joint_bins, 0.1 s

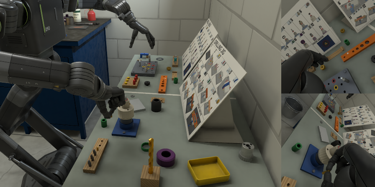R joints 70 80 -87 101 125 -46 -82, 408 -330 908, 21 7 -98, 18 98 11, 0, tips 18 37 106, 19 54 108, 7 45 65, -10 42 58, -22 41 52. L joints 73 70 -78 127 50 -70 62, 429 270 972, 0 0 -100, -100 0 0, 96, tips 15 12 123, 21 -106 124, 4 -106 125, -13 -107 122, -28 -104 102. Torso joints 327. Base. Camera 589 -980 1334, -12 88 -46, 99 13 -1

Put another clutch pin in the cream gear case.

131 129 125 139 98 143 172 0 128 128 128 128 128 128 128 128 128 128 128 128 128 128 128 128 128 128 128 128 128 128 255 128 128 128 128 128 128 128 128 128 128 128 128 128 128 128 128 128 128 128
